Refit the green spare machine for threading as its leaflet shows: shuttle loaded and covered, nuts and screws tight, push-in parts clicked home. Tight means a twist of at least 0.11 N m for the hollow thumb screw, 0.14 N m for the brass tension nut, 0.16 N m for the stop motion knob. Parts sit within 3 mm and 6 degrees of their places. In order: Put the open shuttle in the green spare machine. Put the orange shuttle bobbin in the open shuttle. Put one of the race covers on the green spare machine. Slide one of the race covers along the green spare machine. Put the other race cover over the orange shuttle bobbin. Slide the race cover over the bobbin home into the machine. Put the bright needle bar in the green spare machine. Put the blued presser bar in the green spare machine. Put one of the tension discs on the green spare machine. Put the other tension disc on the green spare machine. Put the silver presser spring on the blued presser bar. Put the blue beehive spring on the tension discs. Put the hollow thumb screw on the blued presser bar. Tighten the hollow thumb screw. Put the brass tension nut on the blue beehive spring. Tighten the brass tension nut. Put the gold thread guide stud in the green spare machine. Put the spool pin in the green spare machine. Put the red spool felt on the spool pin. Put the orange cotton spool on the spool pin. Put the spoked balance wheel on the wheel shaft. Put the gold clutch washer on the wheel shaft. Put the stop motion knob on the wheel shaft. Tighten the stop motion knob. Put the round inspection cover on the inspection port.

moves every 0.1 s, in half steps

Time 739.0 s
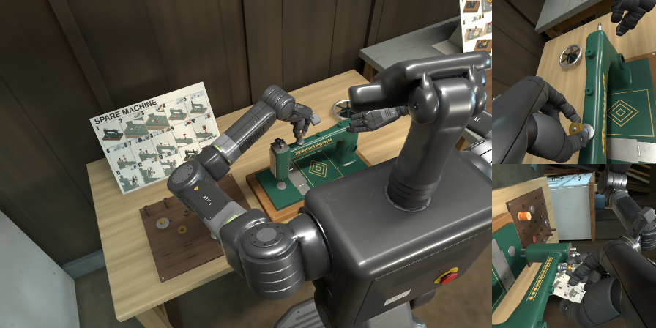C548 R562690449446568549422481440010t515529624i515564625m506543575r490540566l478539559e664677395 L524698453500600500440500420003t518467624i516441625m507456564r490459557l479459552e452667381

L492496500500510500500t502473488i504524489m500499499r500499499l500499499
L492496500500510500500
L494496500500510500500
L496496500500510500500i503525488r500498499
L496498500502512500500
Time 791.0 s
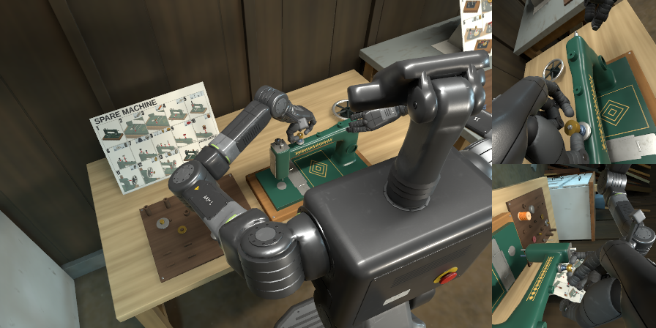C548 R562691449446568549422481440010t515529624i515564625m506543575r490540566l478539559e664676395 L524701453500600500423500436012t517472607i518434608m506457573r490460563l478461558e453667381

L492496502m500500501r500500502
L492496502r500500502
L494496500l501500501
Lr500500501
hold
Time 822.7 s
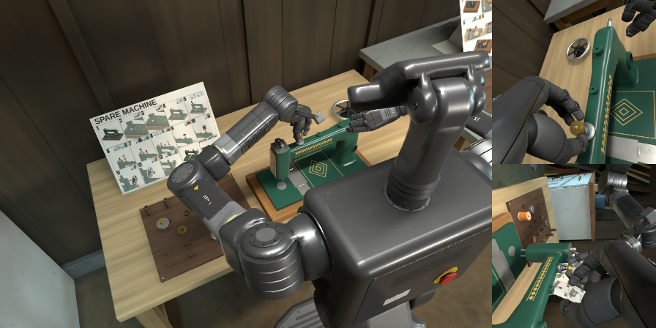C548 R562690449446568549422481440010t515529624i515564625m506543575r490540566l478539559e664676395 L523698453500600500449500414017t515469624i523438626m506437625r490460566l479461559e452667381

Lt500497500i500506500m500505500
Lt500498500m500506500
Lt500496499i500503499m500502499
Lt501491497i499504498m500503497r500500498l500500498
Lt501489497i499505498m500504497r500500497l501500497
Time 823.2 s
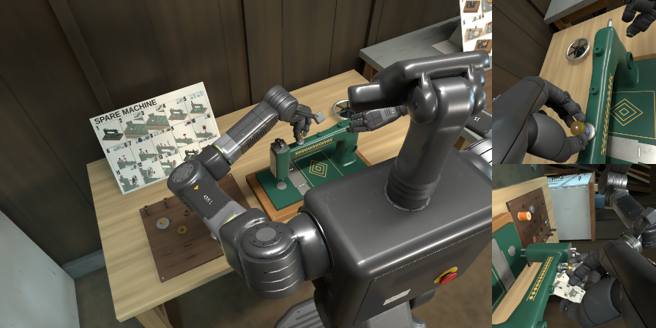C548 R562691449446568549422481440010t515529624i515564625m506543575r490540566l478539559e664676395 L523698453500600500449500414013t515468624i524441626m506439625r490460565l479461558e452667381

hold
Lt501489497i499507498m500506498r500500497l501499497
Lr500500497
Ll500500498
Lt502483494i498510496m500509496r500500497l500500498
Lt503474490i497514495m499513495l500500498
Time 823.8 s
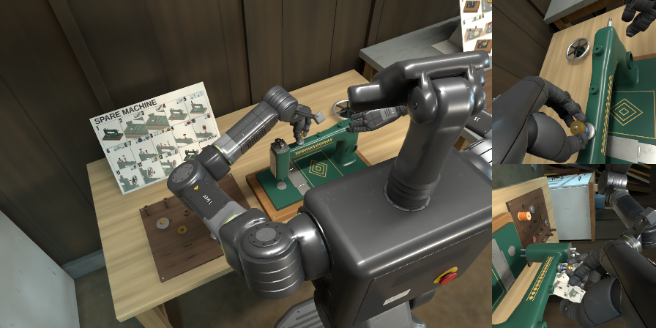C548 R562690449446568549422481440010t515529624i515564625m506543575r490540566l478539559e664676395 L523698453500600500449500414011t515467624i524441626m506440625r491460560l479460554e452667381

L498498496500508500500t503473489i497514494m499513494r500499498l500499498
L498498496500522500500r499499498l500499498
L498498498502534500500
L498498498502540500500m500513494r499499499l500499499
L498498498500540500500
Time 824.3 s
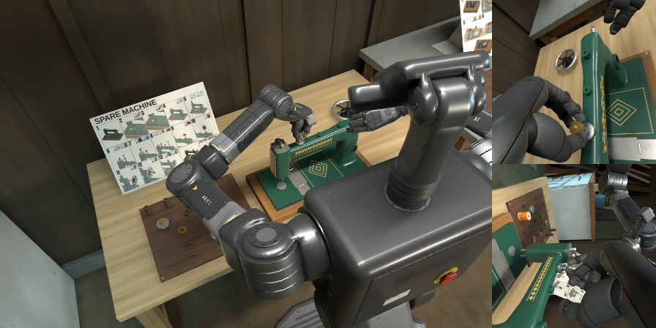C548 R562690449446568549422481440010t515529624i515564625m506543575r490540566l478539559e664676395 L523698453500600501432500426009t517466624i524442625m505441625r490459557l478459552e451666381

L498498498500538500500
L500498498500538500500t499475490i497514495r500499499
L500500496500540500500
L500498496500532500500
L500498496500516498500t495476490i497515494r500499499
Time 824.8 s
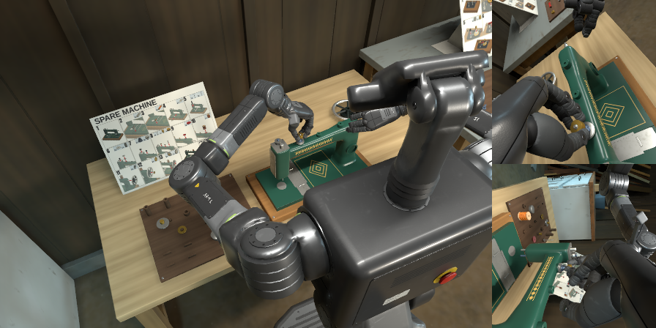C548 R562691449446568549422481440010t515529624i515564625m506543575r490540566l478539559e664676395 L523698453500600500412500452008t521465624i524441626m505442625r490458556l478458551e454665383

hold
hold
Lt492476490
hold
hold
Lt491476489m501511495
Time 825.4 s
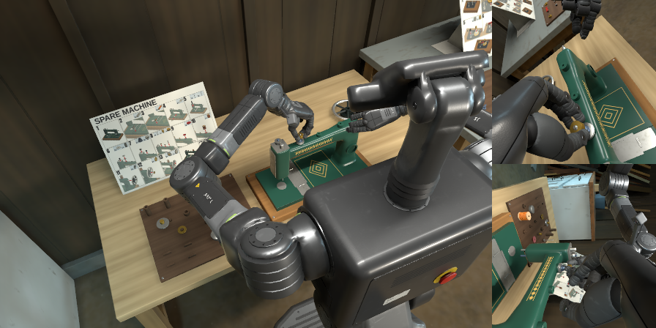C548 R562690449446568549422481440010t515529624i515564625m506543575r490540566l478539559e664676395 L523698453501600500411501454008t519465624i523442625m505441625r490457556l478458551e454665383

hold
Li499510496m501513493
hold
hold
Li498507497m499515493
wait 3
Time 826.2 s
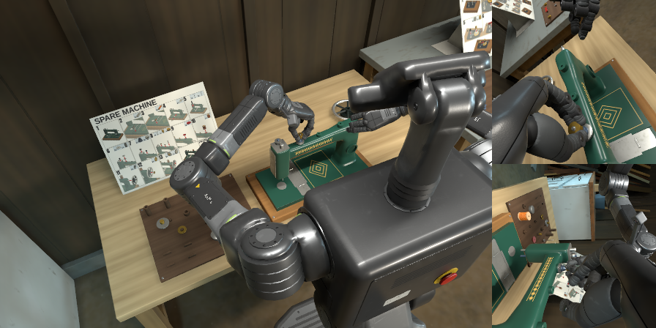C548 R562690449446568549422481440010t515529624i515564625m506543575r490540566l478539559e664676395 L524698452501600500411501454008t517465624i523446624m506439625r490457556l478458551e454665383

hold
Lt493476490
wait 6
L498498498500500500500
Lt492476490i499506498m499516493
hold
L496498502t495479491m499518492
Li499502500m500519491
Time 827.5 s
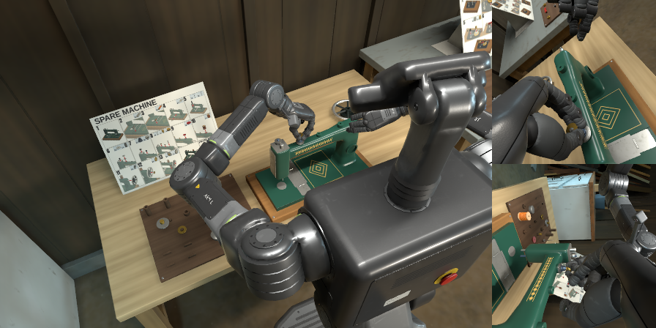C548 R562690449446568550422481440010t515529624i515564625m506543575r490540566l478539559e664676395 L524698451501600500411501454002t513461623i523451623m506438626r490457556l478458551e454666383

hold
Lt497481492m498518491
Lt498490497m497510496
Lt500500499i501500500m499500500
Lt500501500i501498500m500499500
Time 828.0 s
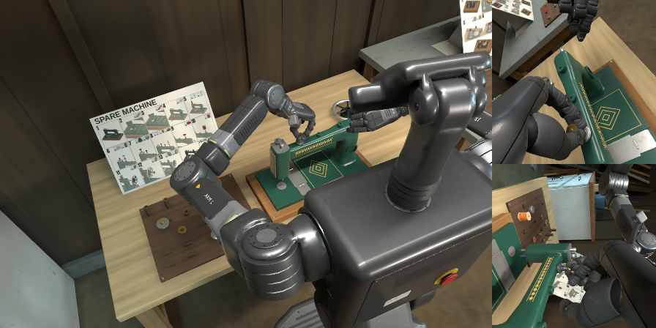C548 R562690449446568550422481440010t515529624i515564625m506543575r490540566l478539559e664676395 L524698451501600500411501454003t515463623i523451623m508438626r490457556l478458551e454666383

Lt499501500i501497500m499498500
Lt498501500i500496500m499498500
Lt498502499i500496500m500497499
Lt499510500i501487501m500492499r500502503l500500502
Lt500512500i501483501m500495499r500502506l500501503
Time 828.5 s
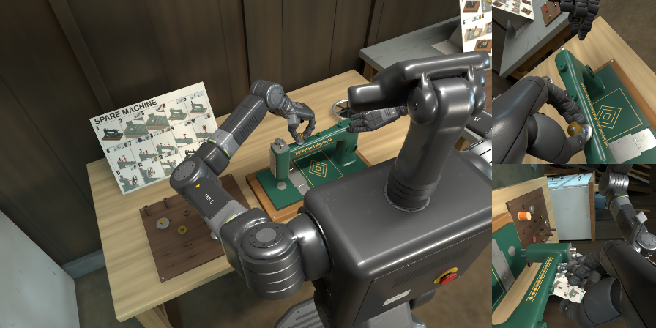C548 R562690449446568549422481440010t515529624i515564625m506543575r490540566l478539559e664676395 L524698452501600500411501454013t514467623i523444623m507434625r490458556l478458551e454666383

Lt501511501i501482502m499498500r500501505
Lt501503501i500493501r500500503l501502505
Li500500501r500500502l500501503
Lr500500502l500500503
Lr500500502l500500502
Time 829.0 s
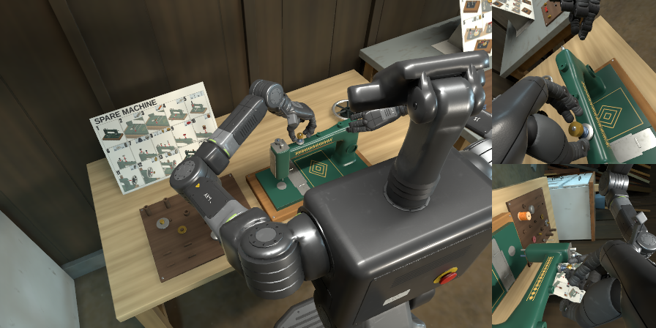C548 R562690449446568549422481440010t515529624i515564625m506543575r490540566l478539559e664676395 L524698452501600500411501454029t515475625i524431625m506432625r490459563l478460558e454665383

Lt500499500r500500502
Lr500500502
L498490498r500500502l501500501
L496478500500500502500
L496468500r500501501l500501501
L498466500
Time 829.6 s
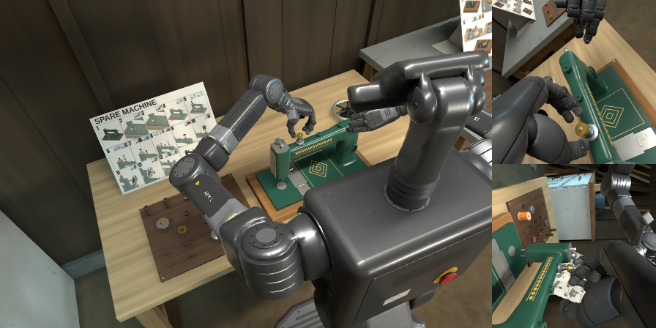C548 R562690449446568549422481440010t515529624i515564625m506543575r490540566l478539559e664676395 L523694453500600500411500454028t515475625i524431625m506432625r490460566l479461560e454663384

L474472497500494500500
L434480494500486500500
L405486491502480500500
L397490492500478498500
L401492491500476498500
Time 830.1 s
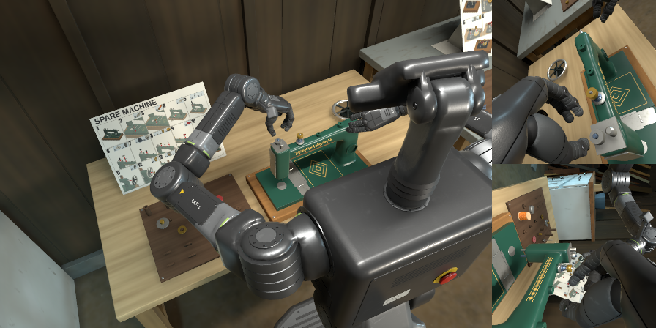C548 R562690449446568549422481440010t515529624i515564625m506543575r490540566l478539559e664676395 L504690452501600500419501441028t515475625i524431625m506432625r490460566l478461560e444662377

L403494493500476500500
L405512487500478502500e453498450
L407538477500478500500
L408556471500478500500
L408558473500478500500
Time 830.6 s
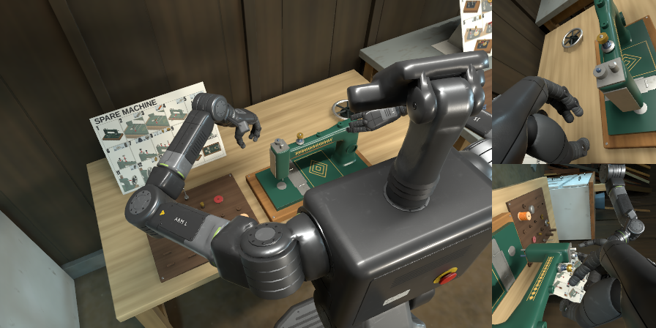C548 R562691449446568549422481440010t515529624i515564625m506543575r490540566l478539559e664677395 L482697448500600500431500427028t515475625i524431625m506432625r490460566l478461560e432664362

L406558475500480500500
L404562475500478500500
L404562473500478500500
L406560469500478500500
L412564467500484502500
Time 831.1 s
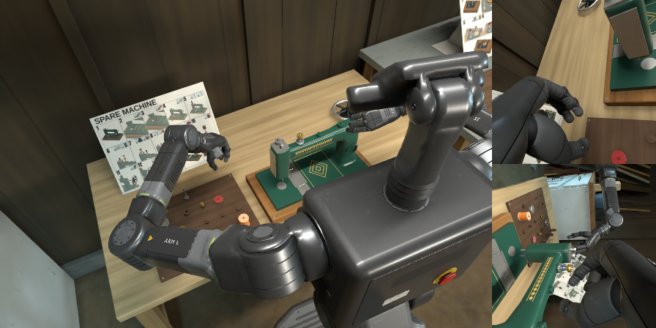C548 R562690449446568549422481440010t515529624i515564625m506543575r490540566l478539559e664677395 L456714441500600500448500415028t515475625i524431625m506432625r490460566l478461560e426669346

L420574466e487510455
L428580470
L426584472
L443572479
L467552486500500500500
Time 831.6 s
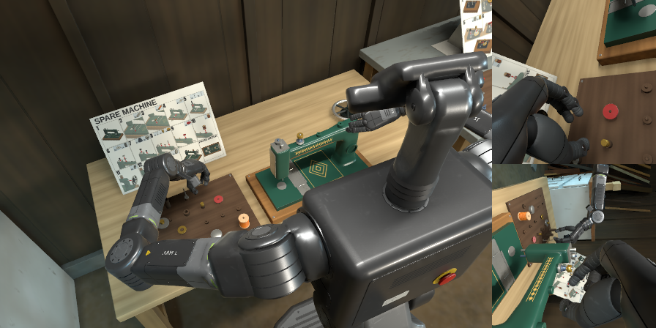C548 R562690449446568549422482440010t515529624i515564625m506543575r490540566l478539559e664677395 L438734434500600500449500414028t515475625i524431625m506432625r490460566l478461560e425673337

L486536495
L490534495
L494524496
L498512496
hold
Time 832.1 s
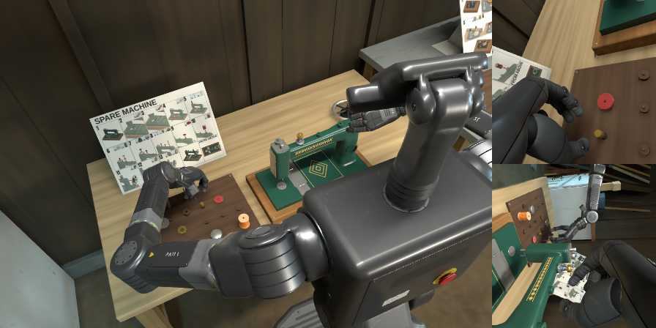C548 R562690449446568549422482440010t515529624i515564625m506543575r490540566l478539559e664677395 L437740433500600500449500414028t515475625i524431625m506432625r490460566l478461560e426676337

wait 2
L502498500
hold
Lt500505501i499494502m500505497
Lt500517502i497481502m499517484
Lt500529500i495473500m499525465
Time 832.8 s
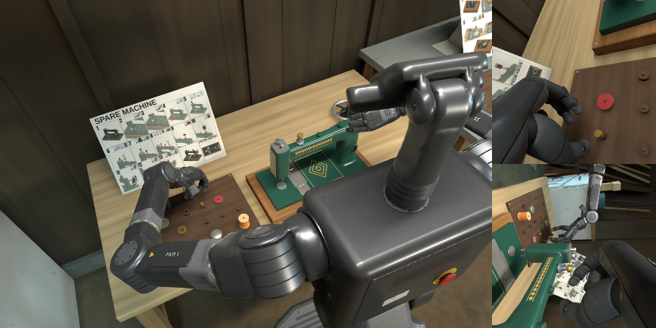C548 R562690449446568549422482440010t515529624i515564625m506543575r490540566l478539559e664677395 L437740433500600500449500414034t515480626i523424627m506439620r490460566l478461560e426676337

Lt501528499i493471497m500519456
Lt500522497i494481496m501508470
Li496490497m501500484
Lm501499494
hold
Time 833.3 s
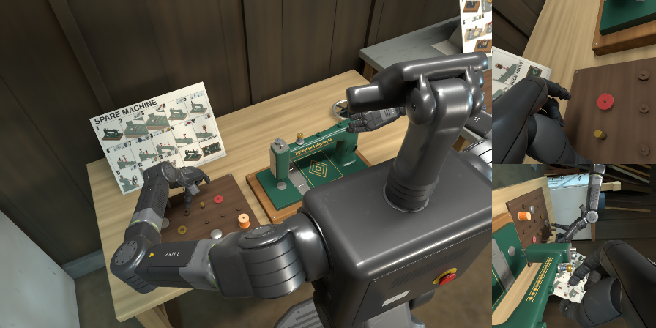C548 R562690449446568549422482440010t515529624i515564625m506543575r490540566l478539559e664677395 L437740433500600500449500414070t515511623i515395624m506457576r490460566l478461560e426676337

hold
Lt500494501i499509502
Lt500488501i499515502
Lt500486500i500517497
Lt500488496i500512493
